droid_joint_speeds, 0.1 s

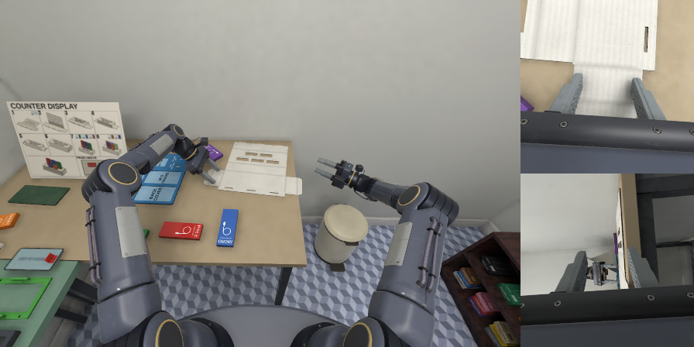R joints 28 73 2 54 78 74 135, 691 -226 833, 52 85 0, 1 0 -100, 50. L joints 20 67 23 43 -7 78 -103, 640 208 818, -6 -57 -82, -99 11 0, 59. Torso joints 453. Base. Head 2 47. Camera 53 2 1466, 68 2 -73, 3 -100 0

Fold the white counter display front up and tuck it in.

[0.00, 0.00, 0.00, 0.00, 0.00, 0.00, 0.00, 0.55, 0.00, -0.07, 0.01, 0.19, 0.00, -0.10, 0.01, 0.46, 0.000, 0.000, 0.000, 0.00, 0.00, 0.00]
